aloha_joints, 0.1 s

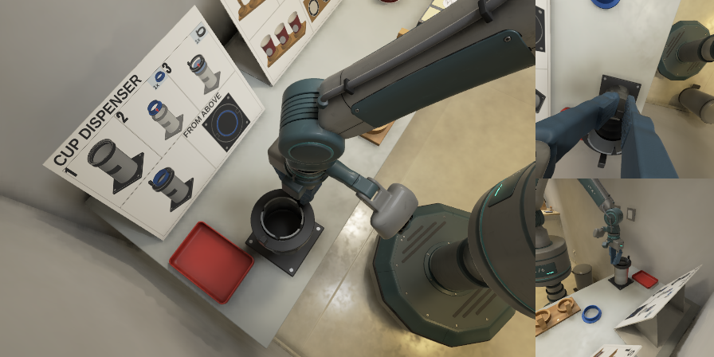R joints -46 34 104 1 42 -58, 409 394 176, -1 1 -100, -97 -22 0, 11. Torso joints 199. Base. Camera 278 534 755, 32 -17 -93, -63 -77 -7
[-0.802, 0.601, 1.807, 0.016, 0.727, -1.007, 0.12, 0.199, 0.000, 0.000, 0.000]

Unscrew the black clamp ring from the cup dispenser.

[-0.805, 0.604, 1.804, -0.005, 0.722, -1.033, 0.00, 0.199, 0.000, 0.000, 0.000]
